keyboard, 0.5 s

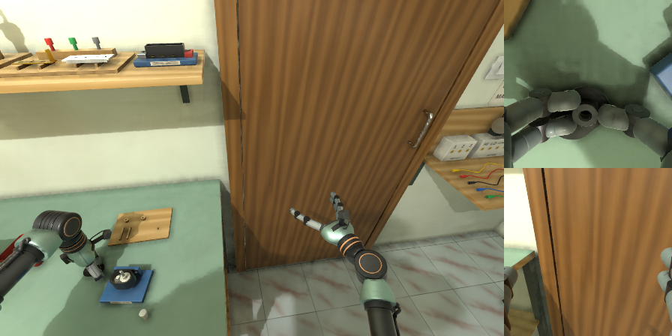R 199 545 489, -36 7 93, 93 -4 36, 126, tips 0 -75 146, 12 74 147, -12 74 147. L -481 694 355, -3 100 3, 71 5 -71, 15, tips 0 16 129, 12 -14 131, -12 -17 131. Base. Camera 699, 0 63 78, 100 0 0

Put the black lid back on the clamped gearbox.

L> d24 r41 s9 x15 thumb 0 0 -1 index 0 0 -2 middle 0 5 -1
